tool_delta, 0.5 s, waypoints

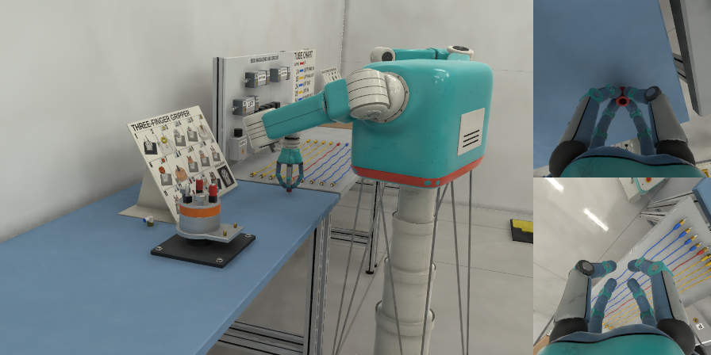R 404 309 1979, 0 100 0, -91 0 40, 26, tips 0 -20 123, 20 0 123, 0 20 123, -20 0 123. L 89 502 1753, 0 100 0, 10 0 100, 11, tips 0 12 122, 11 0 123, 0 -12 123, -13 0 123. Base. Camera 536, 1 26 96, 100 -3 0

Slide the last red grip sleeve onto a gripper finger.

R500500500500500500501t500500500i501500501m500500500r500500500 L501500480500500500489t500487492i480500487m500520488r520500488
